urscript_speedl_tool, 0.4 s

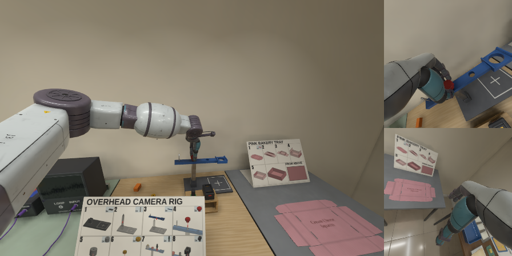R 754 204 98, 0 100 0, 41 0 91, 119, tips 21 -13 152, 30 130 154, 6 130 155. L 14 399 708, -3 100 0, 5 0 -100, 29, tips 22 -33 153, 30 -83 155, 6 -82 155. Base. Head 25 17. Camera 1449, 0 30 95, 100 0 0

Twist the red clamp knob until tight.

speedl(in_tool([0.000, 0.000, 0.000, 0.00, 0.00, 0.00]), a=5) # right
rq_move(0) # right
set_thumb([0.000, 0.000, 0.000]) # right
set_index([0.000, 0.000, 0.000]) # right
set_middle([0.000, 0.000, 0.000]) # right
speedl(in_tool([0.000, 0.005, 0.002, 0.01, -0.01, 1.43]), a=5) # left
rq_move(225) # left
set_thumb([0.000, 0.000, 0.000]) # left
set_index([0.000, 0.000, 0.000]) # left
set_middle([0.000, 0.000, 0.000]) # left
set_base([0.000, 0.000, 0.000])
set_head([0.00, 0.00])
